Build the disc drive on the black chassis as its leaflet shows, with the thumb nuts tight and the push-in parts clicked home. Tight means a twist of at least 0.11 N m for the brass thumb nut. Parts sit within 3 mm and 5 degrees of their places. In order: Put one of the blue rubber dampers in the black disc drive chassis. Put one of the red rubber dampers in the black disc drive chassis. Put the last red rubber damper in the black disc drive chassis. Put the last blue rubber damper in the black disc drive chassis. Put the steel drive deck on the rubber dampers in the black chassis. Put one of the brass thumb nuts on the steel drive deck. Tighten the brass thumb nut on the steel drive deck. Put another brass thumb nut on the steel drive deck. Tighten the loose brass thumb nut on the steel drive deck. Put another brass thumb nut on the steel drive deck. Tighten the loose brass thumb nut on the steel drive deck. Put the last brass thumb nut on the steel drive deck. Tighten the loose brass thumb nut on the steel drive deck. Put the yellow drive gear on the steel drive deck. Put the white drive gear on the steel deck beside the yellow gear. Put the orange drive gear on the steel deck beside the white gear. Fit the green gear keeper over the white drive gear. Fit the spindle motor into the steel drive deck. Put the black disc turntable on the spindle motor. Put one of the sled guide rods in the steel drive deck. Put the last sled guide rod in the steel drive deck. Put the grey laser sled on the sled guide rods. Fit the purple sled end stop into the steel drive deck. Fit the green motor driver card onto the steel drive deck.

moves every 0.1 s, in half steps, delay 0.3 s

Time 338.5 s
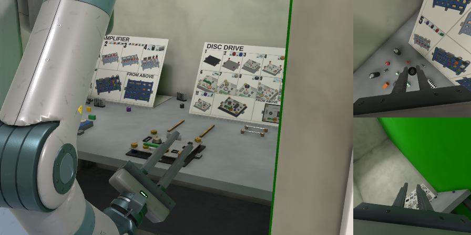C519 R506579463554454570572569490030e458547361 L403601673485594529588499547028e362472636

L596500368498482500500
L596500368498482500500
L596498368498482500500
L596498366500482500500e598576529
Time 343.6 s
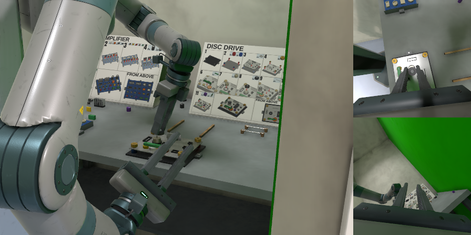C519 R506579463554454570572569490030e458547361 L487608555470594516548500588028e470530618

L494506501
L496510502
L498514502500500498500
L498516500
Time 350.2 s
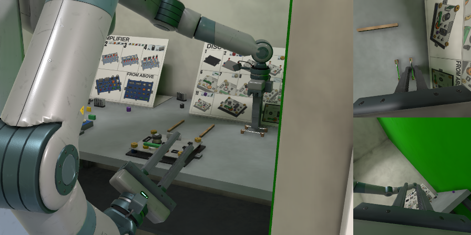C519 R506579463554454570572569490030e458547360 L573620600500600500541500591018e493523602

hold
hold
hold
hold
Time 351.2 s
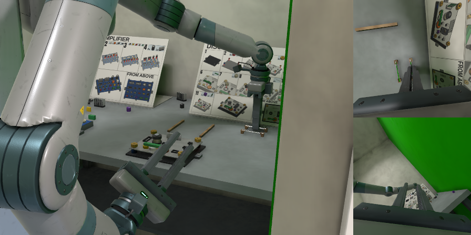C519 R506579463554454570572569490030e458547361 L573621600500600500541500591004e493522602

L474442482
L451450462
L427462441
L403476419498502500500e441502559
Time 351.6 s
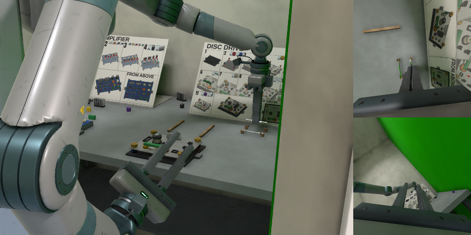C519 R506579463554454570572569490030e458547361 L572613599500600501541499591004e491518608

L384488403e439508553
L375496396498502502500
L369498392
L369500390
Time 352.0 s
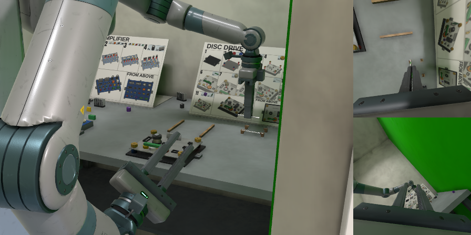C519 R506579463554454570572569490030e458547361 L560608588501600501541499591004e482518617

L369500390
L369500390
L369500388498502502500e472532500
L369500390
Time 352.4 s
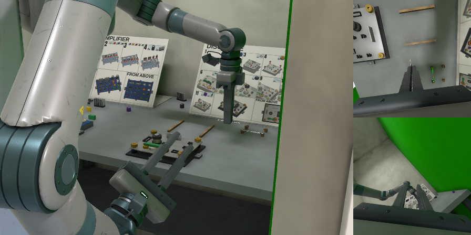C519 R506579463554454570572569490030e458547361 L542608573501600501542499591004e475520621

L373502392
L382504401
L397508415
L421514435
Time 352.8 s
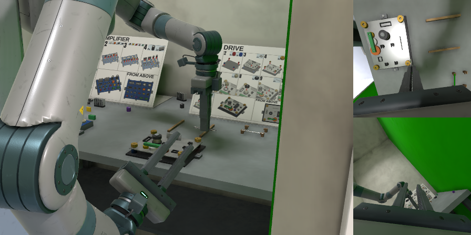C519 R506579463554454570572569490030e458547361 L520608554501600500542500591004e469527621

L446516455
L468516473500502500500
L485512489
L494508495
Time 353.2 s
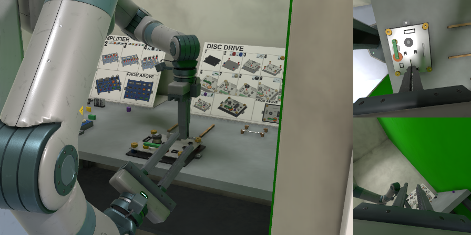C519 R506579463554454570572569490030e458547361 L506610542500600500542500591004e467534617

L498504500500500500500
hold
hold
hold
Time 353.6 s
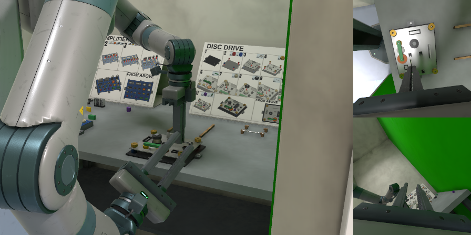C519 R506579463554454570572569490030e458547361 L505612541500600500543500590004e467536616

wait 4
L494498501
L492498503
L488500505
L485500507
L483500507
L483500507
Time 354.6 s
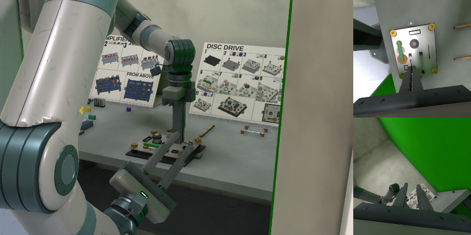C519 R506579463554454570572569490030e458547361 L504612541500600500543500590004e466536616

L485502507
L489504507
L491506505
L496508504
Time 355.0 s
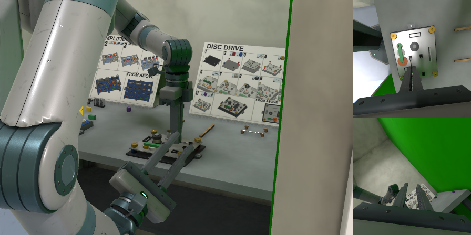C519 R506579463554454570572569490030e458547361 L502612542500600500543500590004e464536618

L496512502
L498514500
L498514500
L498514500
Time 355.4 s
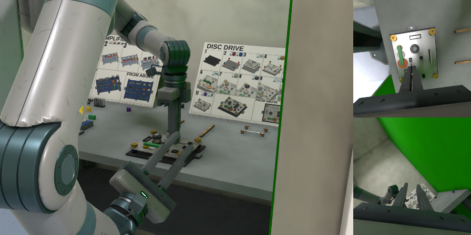C519 R506579463554454570572569490030e458547361 L501613543500600500543500590004e463536618

L498512500
hold
hold
hold
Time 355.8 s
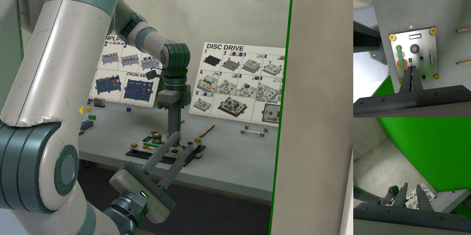C519 R506579463554454570572569490030e458547361 L501615543500600500543500590004e463537618

L496502502
L498498502500500500514
L498498502500500500507
hold
hold
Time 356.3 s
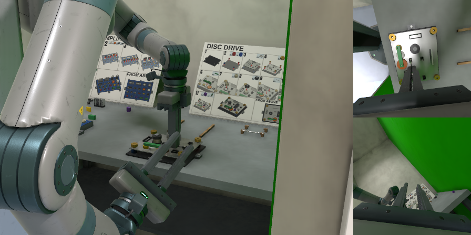C519 R506579463554454570572569490030e458547361 L501616543500600500543500590005e463537618

hold
L496492498
L498482500e508488503
L498470500e511484507
L500458502e515478509
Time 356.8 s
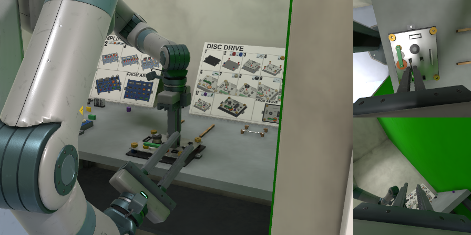C519 R506579463554454570572569490030e458547361 L501616543500600500543500590011e463537618

L507452507
L521450516500498500507
L544456530
L568466546
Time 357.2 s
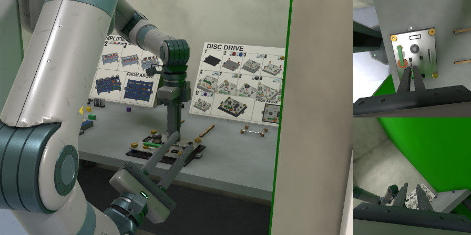C519 R506579463554454570572569490030e458547361 L501611543500600500543500590011e464535619

L593478564
L610488578
L621494585
L627496588e532458503
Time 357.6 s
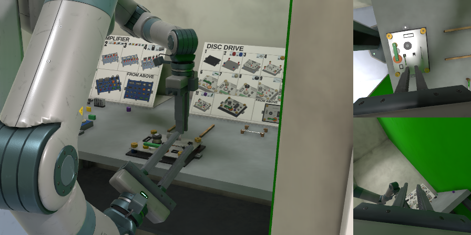C519 R506579463554454570572569490030e458547360 L508605548500600500542500591018e466530621

L629498590e538460497
L629498590
L630498592
L628496592
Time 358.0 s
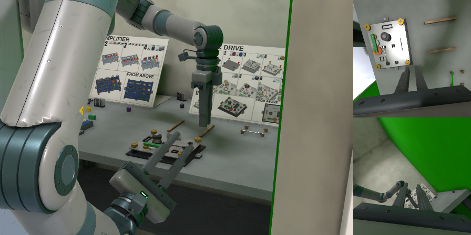C519 R506579463554454570572569490030e458547361 L530604563499600500542501591018e472522623

L627498588
L619500585
L604506574
L583514560
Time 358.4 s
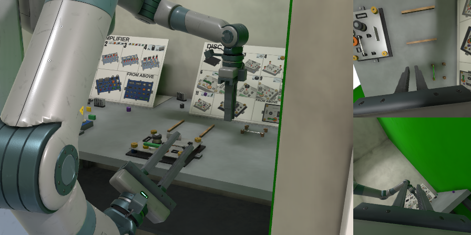C519 R506579463554454570572569490030e458547361 L548604575499600499542501591018e477519621

L557520541
L534524525
L515520511
L503518506
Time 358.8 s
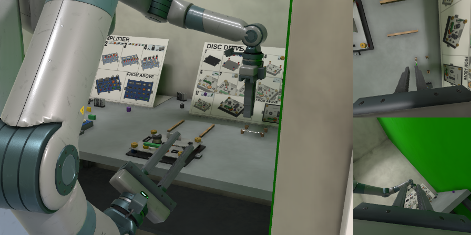C519 R506579463554454570572569490030e458547360 L565606587499600499542501591018e487517613

hold
hold
hold
hold
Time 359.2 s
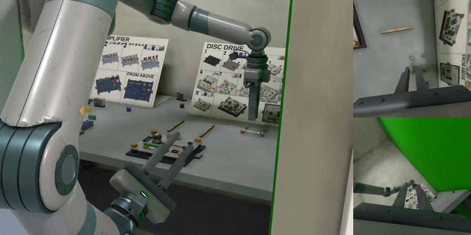C519 R506579463554454570572569490030e458547360 L567609589500600500542500591018e488518611

hold
L498498500
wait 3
L498502500
L498508500
L498524498e509506487
L500540496
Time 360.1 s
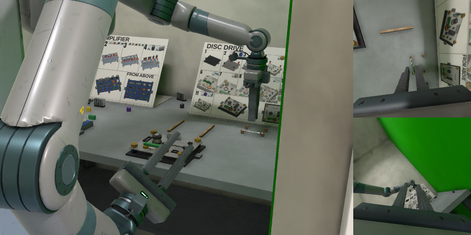C519 R506579463554454570572569490030e458547360 L568609589500600500542500591018e488519611

L500552496
L500556498
L498546500
L498532500
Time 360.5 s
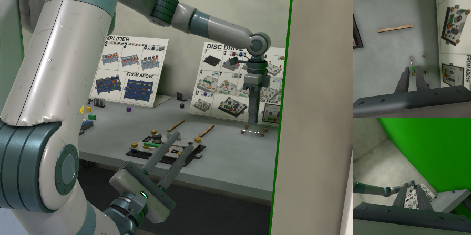C519 R506579463554454570572569490030e458547361 L568613588500600500542500591018e489519609

L498516502
hold
hold
hold
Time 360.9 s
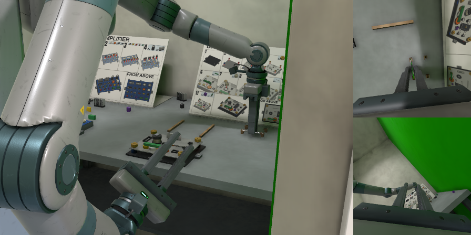C519 R506579463554454570572569490030e458547361 L568621588500600500542500591018e490524605

L498498500502500500482
hold
hold
hold
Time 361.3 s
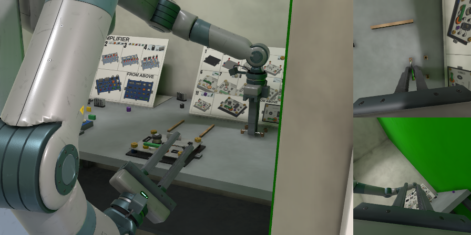C519 R506579463554454570572569490030e458547361 L568621588500600500542500591004e490524605

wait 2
L496490500
L496480500
L496466500
L496454500
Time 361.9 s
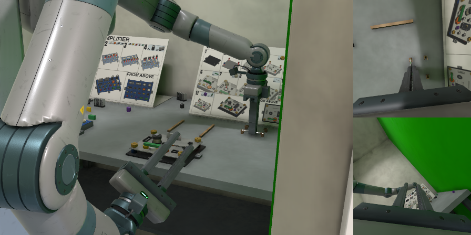C519 R506579463554454570572569490030e458547361 L568621588500600501542499591004e490524605

L490446497
L479444490
L456452474498500500500
L433460458e464486547
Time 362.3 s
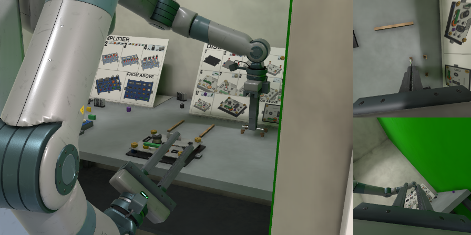C519 R506579463554454570572569490030e458547361 L568616588500600501542499591004e489522607

L407474440
L388484428
L373494420
L367498416
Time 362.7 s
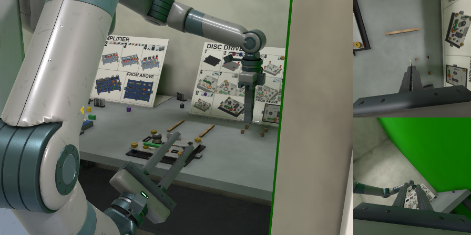C519 R506579463554454570572569490030e458547361 L560609583501600501542499591004e484519615

L363500412
L363500412e454524518
L363500412
L369500414
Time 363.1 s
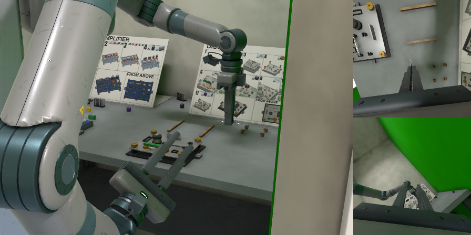C519 R506579463554454570572569490030e458547361 L540608570501600501542499591004e474522621

L379506421
L394510432498500502500
L420514449
L445514465
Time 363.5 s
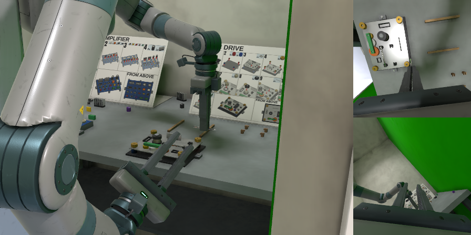C519 R506579463554454570572569490030e458547361 L520608556501600500542499591004e468527622

L468514481
L485510491
hold
hold
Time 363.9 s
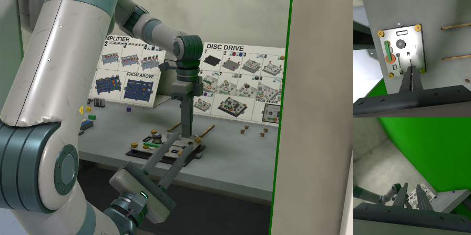C519 R506579463554454570572569490030e458547361 L509611550500600500542500591004e465531621

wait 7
L496500502
L492500503500502500500
L488500505
L483500507
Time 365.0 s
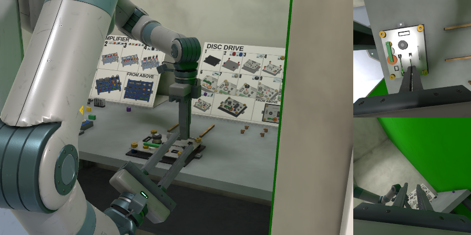C519 R506579463554454570572569490030e458547361 L509611549500600500542500591004e464532621

L483500509
L483502509
L487504507
L490506505
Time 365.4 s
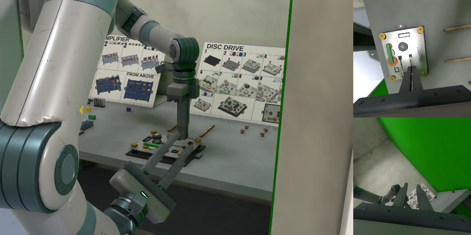C519 R506579463554454570572569490030e458547361 L507612550500600500543500590004e463532621

L492508501
L494510501
L496512500
L498512500
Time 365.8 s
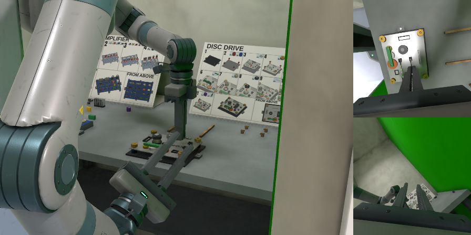C519 R506579463554454570572569490030e458547361 L505613551500600500543500590004e461532622

L498514500
L498514500e504500498
L498512500e504500498
hold
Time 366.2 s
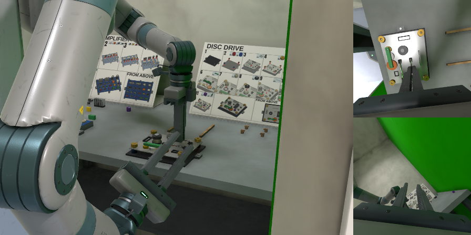C519 R506579463554454570572569490030e458547361 L505615551500600500543500590004e461533622

hold
L498500502
L498500502500500500515
L498500502500500500507
hold
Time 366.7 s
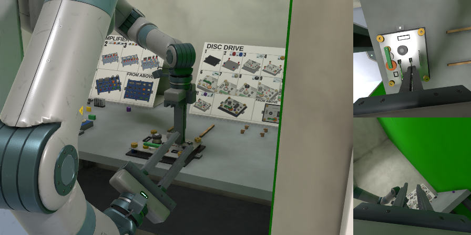C519 R506579463554454570572569490030e458547361 L505616551500600500543500590004e461533622

hold
L498496498
L498488498
L498480498
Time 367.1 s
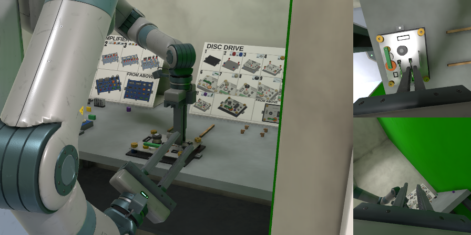C519 R506579463554454570572569490030e458547361 L505616551500600500543500590011e461533622

L498466500
L500454502
L510446505500500498500
L523444508500500498540
L551452519499498494540
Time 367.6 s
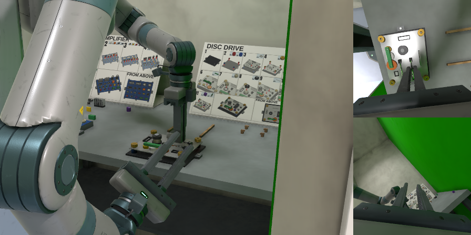C519 R506579463554454570572569490030e458547361 L505613551500600500543500590011e462531623

L580464529499496492539
L611478540497494488500
L632488548495494486500
L648492553495492484500e535474495
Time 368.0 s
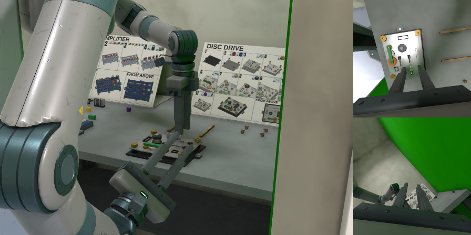C519 R506579463554454570572569490030e458547361 L508606552501600499543500590051e463528624

L654496556495492484500e539476489
L660496556495492484500
L660496556494492481500
L660496556494492481500
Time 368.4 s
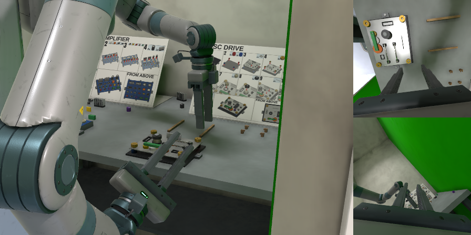C519 R506579463554454570572569490030e458547361 L527603559508600498540499592064e467524624

L660496556494492481500
L658496556494492481500e556492459
L658496556494492481500e560490453
L654496556496492482500
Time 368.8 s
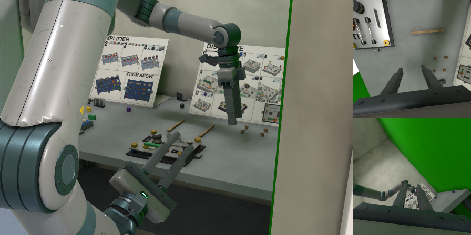C519 R506579463554454570572569490030e458547361 L553603568516599495536499593064e474521621

L648498553496492482500
L626508545495494484500
L601516537497494486500
L566524526
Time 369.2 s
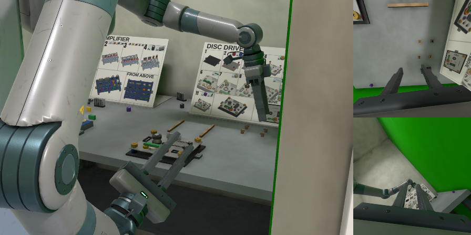C519 R506579463554454570572569490030e458547361 L578603577525597492532500595064e484520614

L537526515
L515524507
L506520503
L500512502500500498500
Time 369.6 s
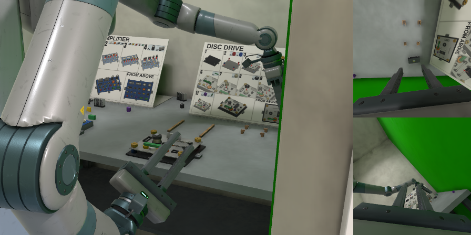C519 R506579463554454570572569490030e458547361 L597605583532594490529500596064e494521602

hold
hold
hold
hold
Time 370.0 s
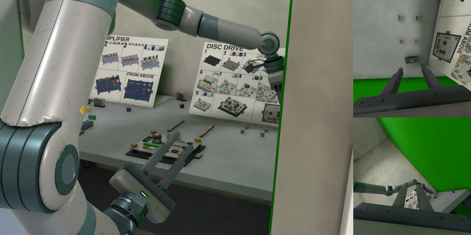C519 R506579463554454570572569490030e458547361 L598608584533594491528500596064e494522600

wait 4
L498502500
L498508500
L498524502
L498540504
L498552502
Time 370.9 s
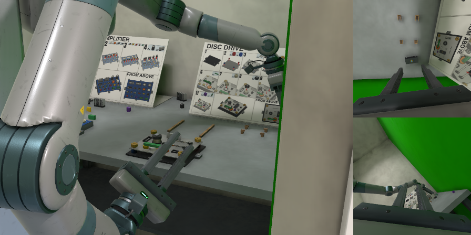C519 R506579463554454570572569490030e458547361 L598609584533594491528500596064e494522601

L498558502
L496546502
L498532500
hold
